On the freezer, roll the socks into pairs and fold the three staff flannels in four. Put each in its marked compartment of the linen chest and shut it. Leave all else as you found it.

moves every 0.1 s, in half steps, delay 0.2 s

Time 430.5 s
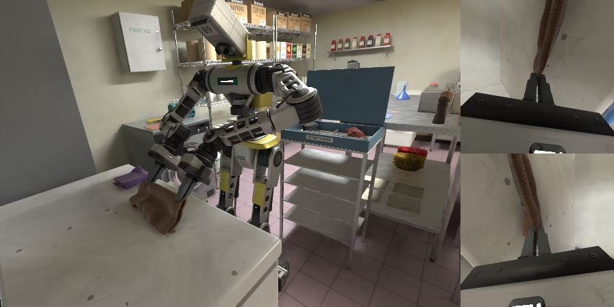C520 R422587427449566445455425452006e421558523 L455587397448566445545575548006e549525413

R516520515497500503500 L516518515497500503500
R516518515496500504500e502508511 L516518515496500504500
R515518516496500504500 L515516516496500504500
R515518516496500504500 L515516516496500504500
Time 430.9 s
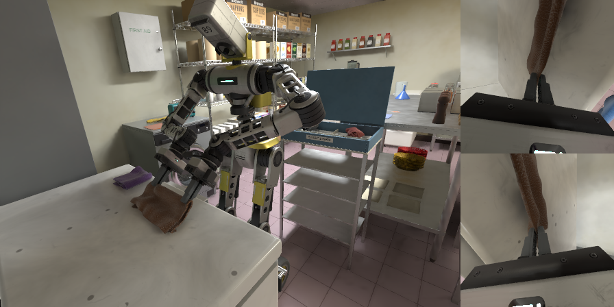C520 R425591431448563443457423454006e422561526 L458591400447563444543577546006e551528414

R515518516496500504500 L514516519494500505500
R516516518495500507500 L513516521494500505500
R516514518494500505500 L514514519496500504500
R517512519496500504500 L517512519496500504500
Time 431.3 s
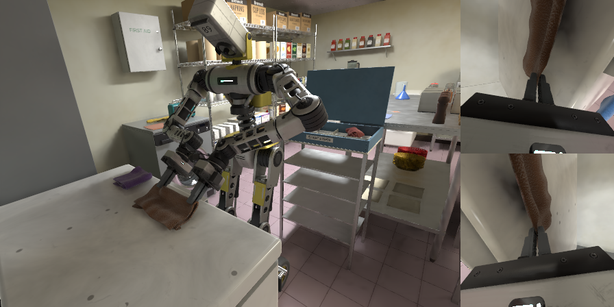C520 R428595434446560441459420457006e423563529 L461594404445559441541581543006e554531415

R519510521496500504500 L519510521496500504500
R517510522 L517508519496500504500
R513506515497500503500 L513506515
R508502509 L508504509499500501500
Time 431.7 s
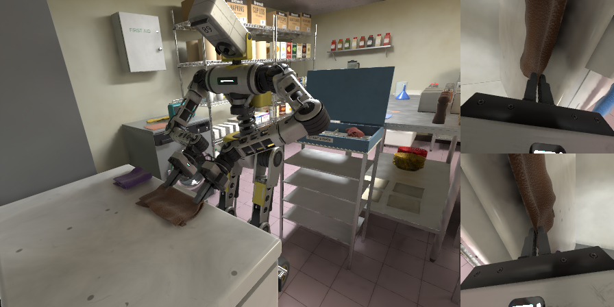C520 R433597439444556439462417459006e424566533 L465597408443556439538583541006e556535417

R504502504
hold
hold
R499494496 L499494499
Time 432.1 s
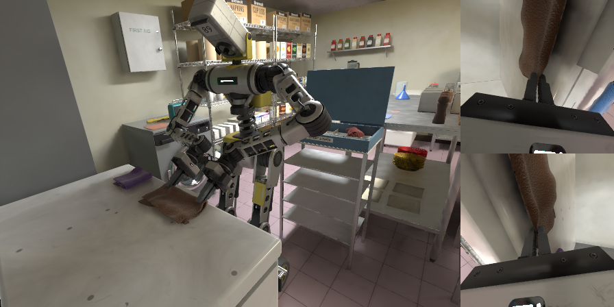C520 R434598441443555438463416460006e425567534 L467597410443555439537584540006e558536417

R496486493501500499500 L497486497501500499500
R494472490504500496500 L495474491503500497500
R491462484506500495500 L490464485506500495500e495470488
R488458481506502495500 L487460482506500495500e492466488
R486460481506502495500 L485460484506500495500
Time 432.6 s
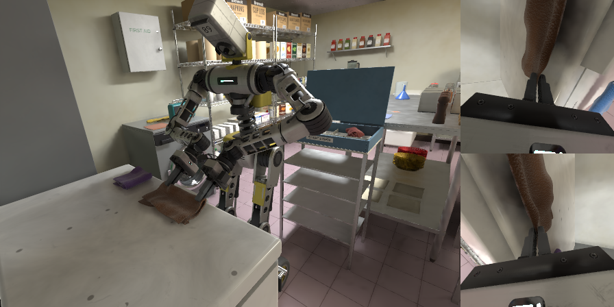C520 R433595439444556439462417459006e424566533 L466595409443556440538583541006e558534417

R486460481504500496500 L484462485506500495500
R486460481504500496500 L481462485506500495500
R483456481504500496500 L478460482504500496500
R480456480504500496500 L479458479504500496500
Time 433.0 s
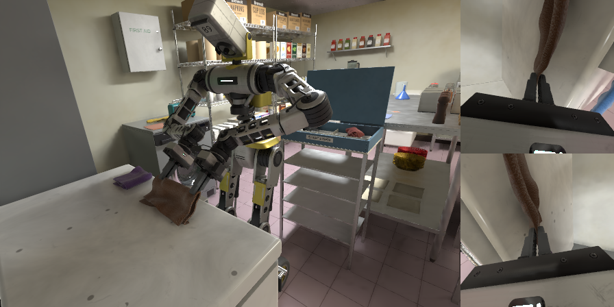C520 R430586435446561442458421456006e423562528 L463586405446561442542579545006e556527414

R477458477504500496500 L480458478504500496500
R477462475504500496500 L480460475504500496500
R476468476504500496500 L477464475504500496500
R476472476504500496500 L477470475
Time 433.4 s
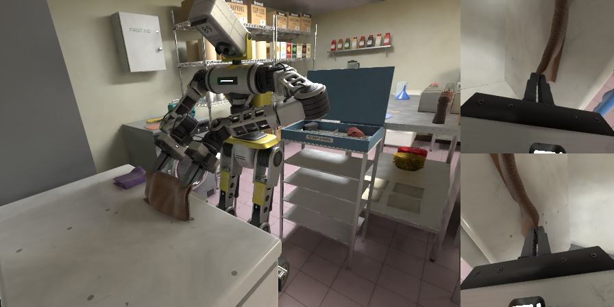C520 R426577431448565444456424453006e421557523 L458577401448565445544576547006e554522413

R475478474 L475478474503500497500
R475484472501500499500 L473484470
R474488467 L471488467
R471488464 L469490466e472492498
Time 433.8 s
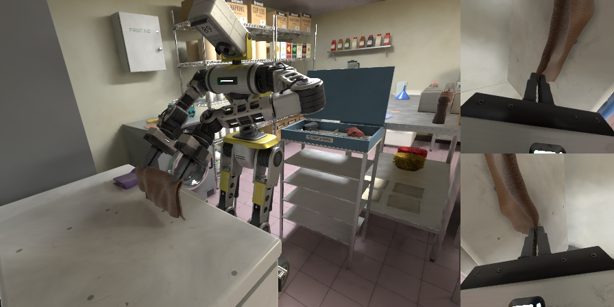C520 R421571425449568446454426451006e420552518 L453571395450568446546574549006e550518412

R468490464499500501500 L468492464499500501500e472488498
R465492464 L468492464e470494500
R465496461499500501500 L467494463499500501500e469498501
R467496460 L467496463
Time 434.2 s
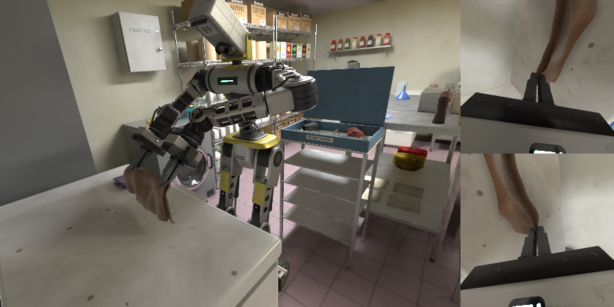C520 R414568418449568446454426450006e420548514 L447568388450568446546574549006e545516412

R475496472 L475498472
R485498484 L483498483
R492500494 L493498493
L499498499
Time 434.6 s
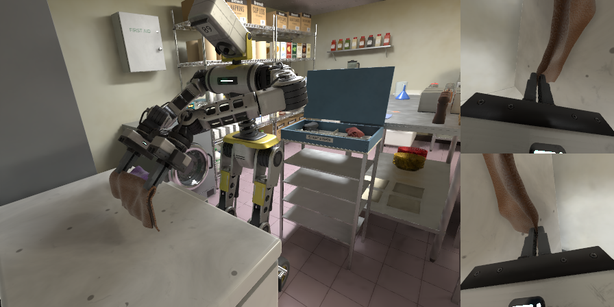C520 R407567410449567446454426451006e422543509 L439568380449567446546574549006e538516412

hold
hold
hold
hold
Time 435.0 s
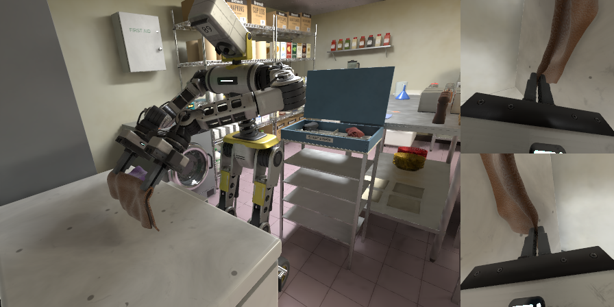C520 R406567409449567446454426451006e422543509 L439567380449567446546574549006e537516412

hold
hold
hold
hold
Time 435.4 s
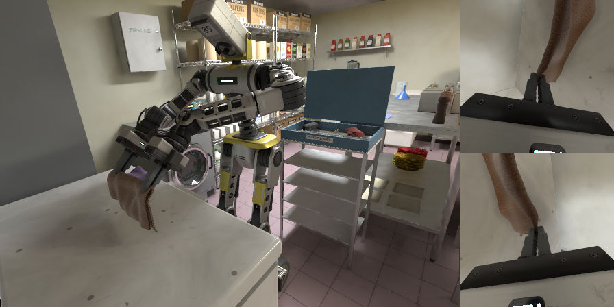C520 R406567409449567446454426451006e422543509 L439567380449567446546574549006e537516412

hold
hold
hold
hold
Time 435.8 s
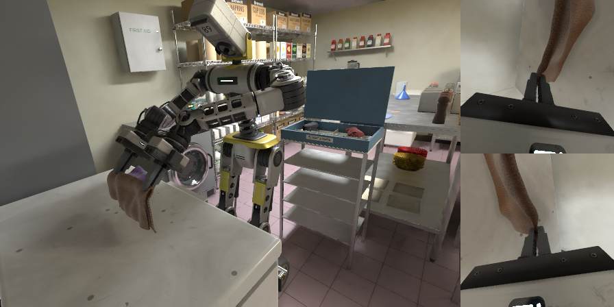C520 R406567409449567446454426451006e422543509 L439567380449567446546574549006e537516412

hold
hold
hold
hold
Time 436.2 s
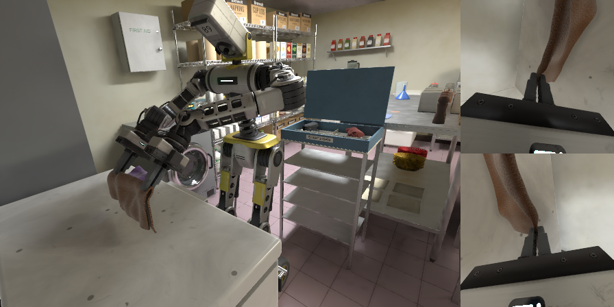C520 R406567409449567446454426451006e422543509 L439567380449567446546574549006e537516412

hold
hold
hold
hold
hold
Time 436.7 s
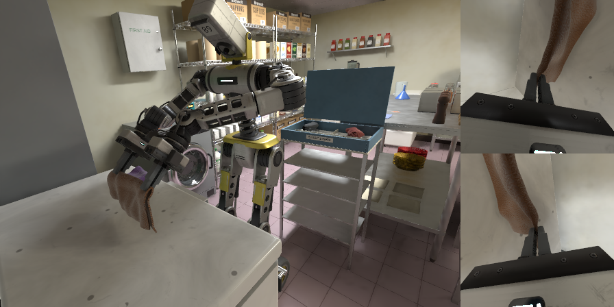C520 R406567409449567446454426451006e422543509 L439567380449567446546574549006e537516412

hold
hold
hold
hold
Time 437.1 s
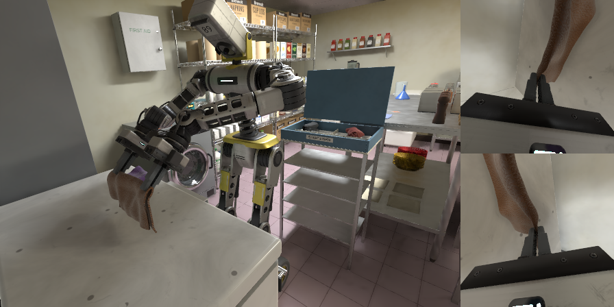C520 R406567409449567446454426451006e422543509 L439567380449567446546574549006e537516412

hold
hold
R503502503504500496500 L501504501504500496500
R504504507508500491500 L501508504509500492500
R505508512512500487500 L504510510513500488500
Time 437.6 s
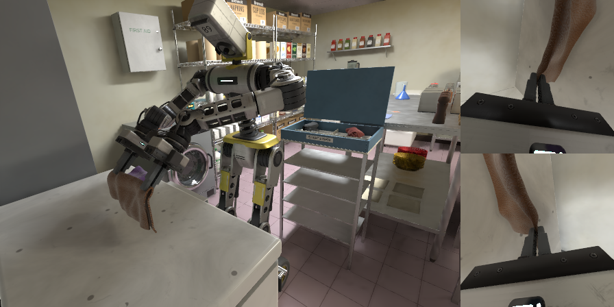C520 R406567409449567446454426451006e422543509 L439567380449567446546574549006e537516412

R508512515518500484500 L508512515517500483500
R512514516518500484500 L512516516517500483500
R516514518515500487500 L515518516515500487500
R519516521512500489500 L520520520512500489500
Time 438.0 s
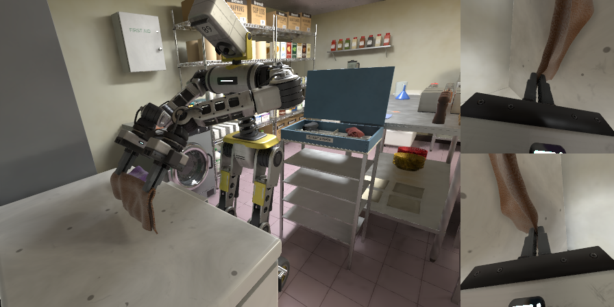C520 R408569412455576452448435445006e422542508 L440569381455576452552565555006e535515412

R523518525510500491500 L524520524510498491500
R522520528507500493500 L525520526509500492500
R521520527504500496500e492514515 L523520523
R521520524501500499500 L520520522
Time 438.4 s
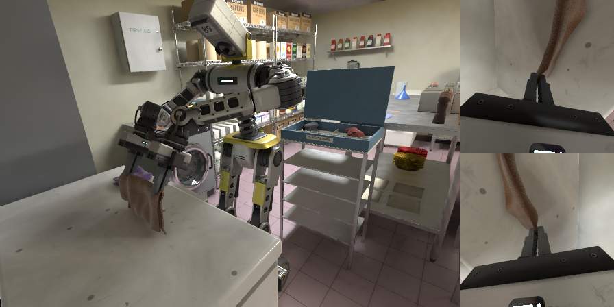C520 R412572416462583460443445439006e423543508 L444573386462583460557555561006e535515412

R521520521499500501500 L519518521499500501500
R519520521497500503500 L517518519497500503500
R517518519497500503500 L517518519496500504500
R517520519496500504500 L519518521494500505500
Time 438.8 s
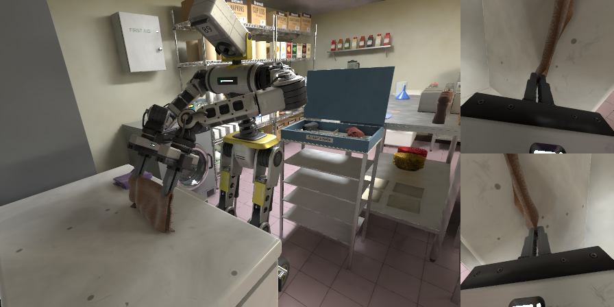C520 R416577421463584461442446438006e422547512 L448578391463585461558553562006e539516412

R517520519493500507500 L519518518493500507500
R517520519490500509500 L517520517491500508500e520512501
R516520518490500509500 L517522519490500509500e520510501
R516522515490500509500 L516520518490500509500e518516502
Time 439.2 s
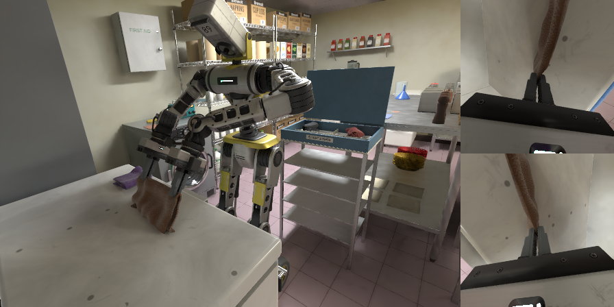C520 R420581426460581457444442441006e421552516 L452581395460581457556559559006e544519412

R515522514490500509500 L515520516490500509500
R515522516490500509500 L515520516490500509500
R516522518490500509500 L515520516488500511500
R515522516488500511500 L515522516488500511500
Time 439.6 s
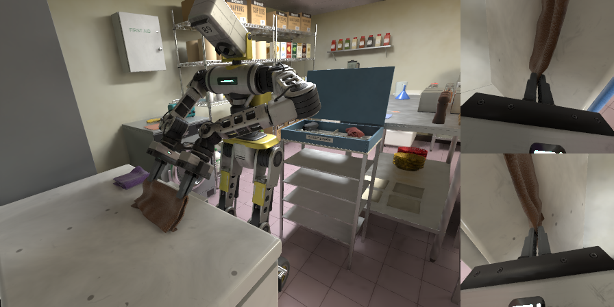C520 R424586429455575451449433446006e422557522 L456586399455575451551567554006e548522413

R513522515489500512500 L517524517489500512500
R515524516491500511500 L517524517489500512500
R515522516490500509500 L515524516490500509500
R515520516488500511500 L513522518490500509500
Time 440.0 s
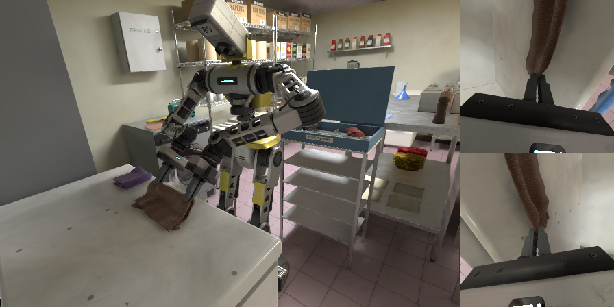C520 R427590433449567445454425451006e423562527 L459591402449567445546575549006e552528414

R515520516490500509500 L514520519490500509500
R519516518491500508500 L517516519491500508500
R519512521494500505500 L519512518494500505500
R516508518496500504500 L515510516496500504500
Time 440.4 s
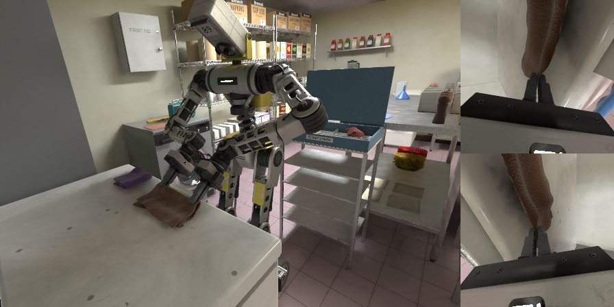C520 R430595436445558441460419458006e424565531 L463595406444558441540581543006e555533416

R512506513 L512506513
R507504507 L507504507
hold
hold
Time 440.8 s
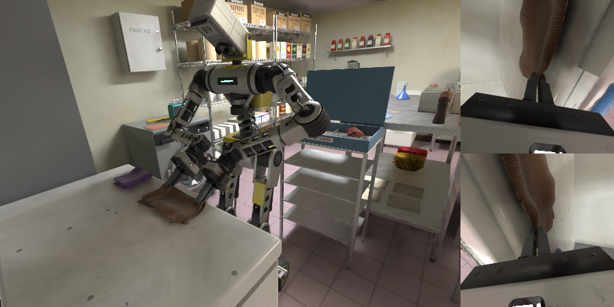C520 R434597440443554439463416460006e426568534 L466598410443554439537584540006e557536417

R500500500
R500500500500500500514 L499498499499500501515
R499498499500500500504 L497496497499500501503
R496496496 L496496496
R496494496500500500506 L496498496
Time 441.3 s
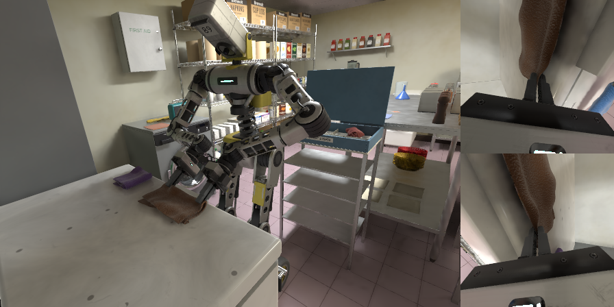C520 R434597440443555439463416460014e426568534 L466598410443554439537584539017e557536417

R496494498500500500513 L497494497500500500514
R497492500 L499492499
R499492499 L500490500e496490496
R504492502 L503490503
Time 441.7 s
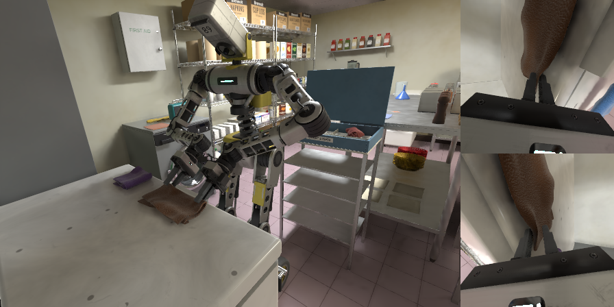C520 R433596440443555439463416460023e425567534 L466597409442554438537584539008e557536417

R507490505 L507490507
R509488510 L511490512
R513486515 L513486515
R516488518 L516486518
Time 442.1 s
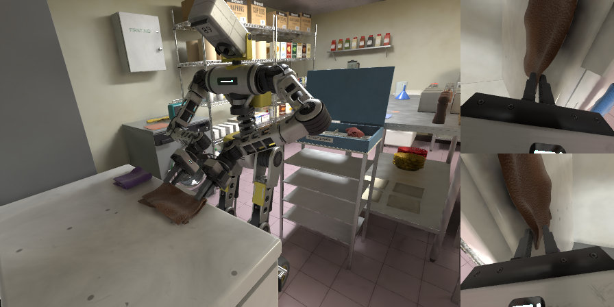C520 R434594440443555439463416460023e425567534 L466595410442554439537584539013e557534417

R516488518 L516486518
R509492510e497496500 L511492512
hold
L500500500
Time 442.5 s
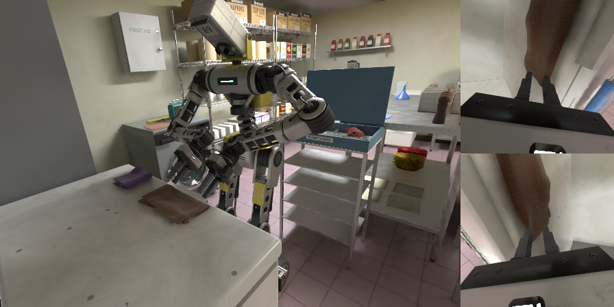C520 R437591444443554439463416460023e425568535 L469592414442554439537584539022e560534417

hold
L500498500501500499504
R496496504500502497500 L503498497504498499500
R490494509500506492503 L507496493507494499500
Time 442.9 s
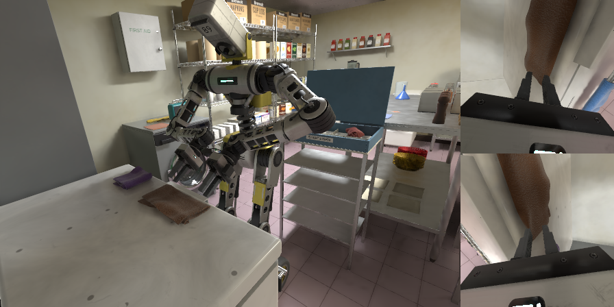C520 R437591444443555439463416460023e425567535 L470591414443554438537584539022e560533417

R479486519502512485500 L512490489513490499500
R469480528503516479505 L516486485520486498500
R466480531503516476500 L520484480523486498500
R466482531504518475503 L521482481524486497505
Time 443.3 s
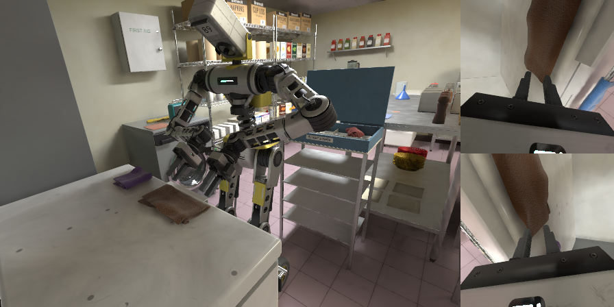C520 R435589446444558442456419462026e424567536 L471590413446558439536581546026e561532417

R464480529504518475500 L521480481524484497500
R464478529501518475500 L519480483524484500508
R464478529501518475500 L518480484524486500500
R464478529504518475505 L518480484523486499500
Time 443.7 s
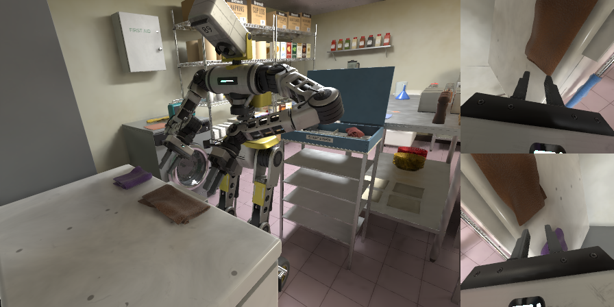C520 R428585453449570450437430467031e421567540 L476586409453569445531571563031e566526416

R464478529504518475500 L518482484524484497500
R464480529503518476503 L519484486524484497505
R467480529503518476500 L519482486523486499500
R469478528504518478500 L518482487521486497500
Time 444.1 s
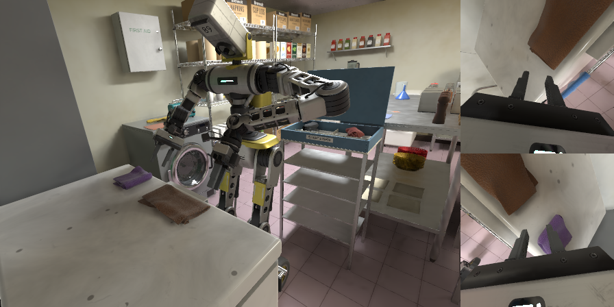C520 R420580459457580458421445475036e418566543 L480582405460579453523558578034e570521416

R476482521502514482500 L513486488517488498500
R484490512502508487500 L507492493510494499500
R493496507 L503496497504498499500
R497498503500502500500 L500498500501498499504
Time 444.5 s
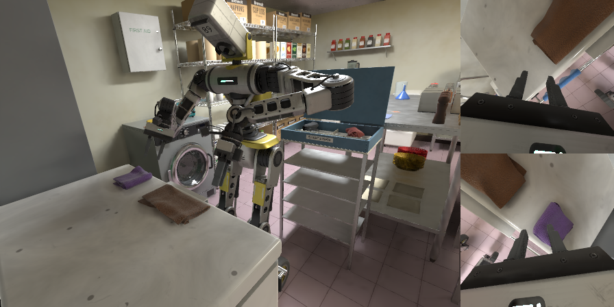C520 R413576465466587464410459485039e416565545 L483578403465586463516545588039e573518417

R500500500
L500500500500500500497
hold
hold
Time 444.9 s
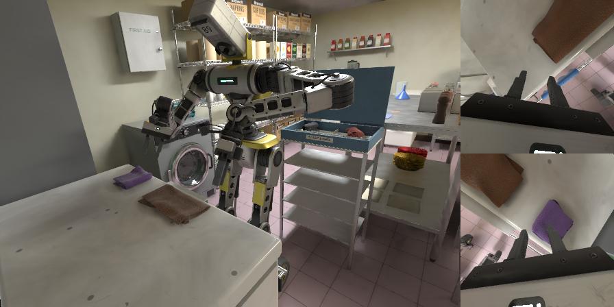C520 R412575466468588465409461486039e416565545 L484578402466587464515543589043e573517417

hold
B501500504
B503500515
B507500530
R500500497 L502502499 B511500545
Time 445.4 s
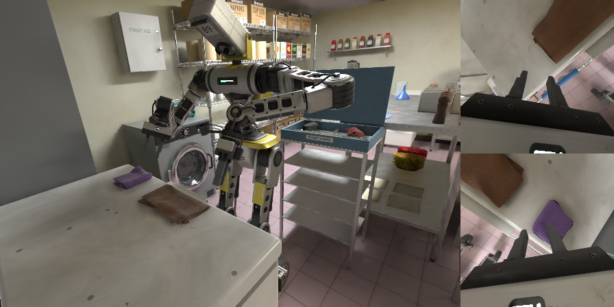C520 R413575465468588465409461486039e416565544 L484578402466587464514543589040e573517417

B514501557
L502500499 B516501566
R502500499 L503500501 B516501570
R502500499 B516501569
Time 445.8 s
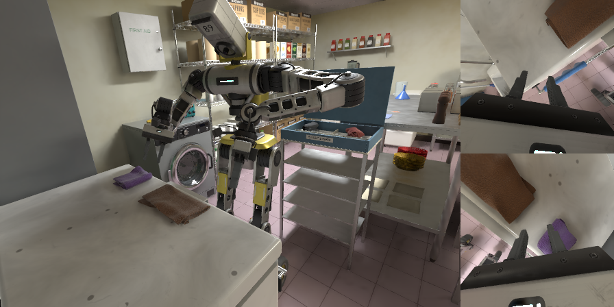C520 R419575450472588461411461475039e413565529 L498578396471587460503543590040e585517422

B515501565
B513501557
B511501546
R499500503 B508500531
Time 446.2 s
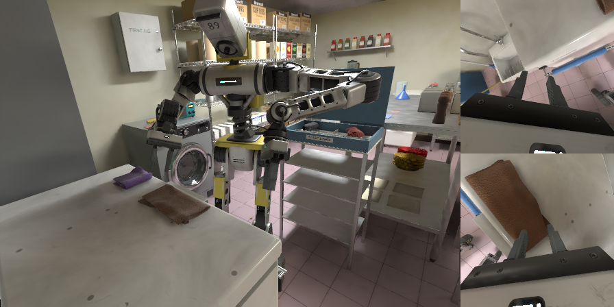C520 R434575427481588457419461457039e412565502 L523578390480587455485543589040e602517434

L497500499 B504500515
R497500503 L496500499
hold
hold
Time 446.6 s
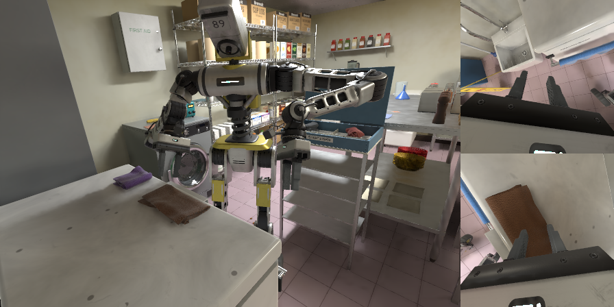C520 R443575416485588455423461449039e413565490 L535578389485587453476543587040e609517441

hold
R500500500501504498500
R500500500503510497504
R500502500505520494500
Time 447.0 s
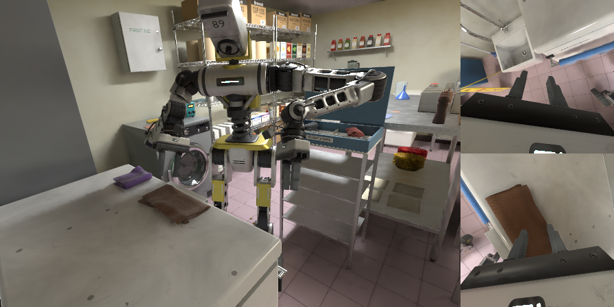C520 R443575417485588455423461449039e413565490 L534578389485587453476543587040e609517440

R502504499505526490497
R504506499507530489500
R506506498507532489500
R509506495507532489500
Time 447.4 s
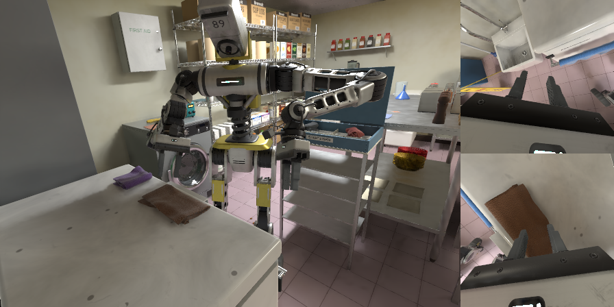C520 R443576417484591461414468461040e416565488 L534578389485587453476543587040e609517440

R510508493507530489500e508490479
R510510493507530489500e491478476
R510512493507530489505e491476476
R514512490507530489500e499480477
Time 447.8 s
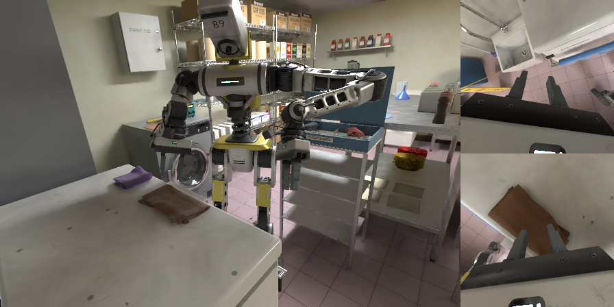C520 R445578416483594470405476481040e421565484 L534578389485587453476543587040e609518440

R516510489507530489497e506484479
R516512489507530488500e513490480
R515514487507532488500e518494482
R516512485507530489500e523494480
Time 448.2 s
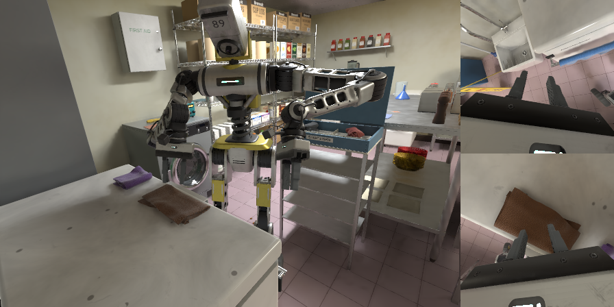C520 R448580414484597479401485502042e420561479 L534578389485587453476543587040e609517440

R518512484507530489500e526494482
R518514484507530489500e520492482
R518516484507530489505e513488481
R520516484508530491500e521490481
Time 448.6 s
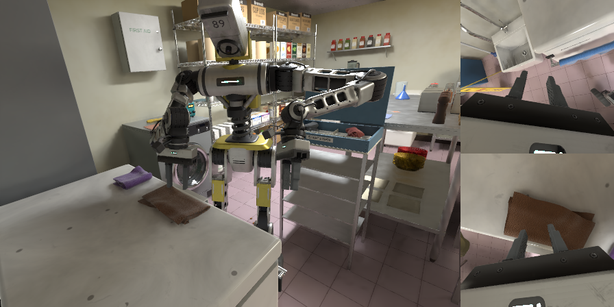C520 R451583410489599488403492525042e425559475 L534578389485587453476543587040e609517440

R521516481507532496497e532490480
R522520477508532498500
R523526472510532499500
R524528468511532501500
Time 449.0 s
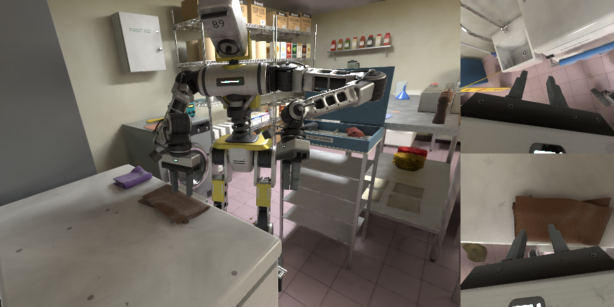C520 R456587406492600496412495547044e430557470 L534578389485587453476543587040e609517440

R524526468509530502500
R518520476506522500500
R512514484504512499500
R506506492502506499500
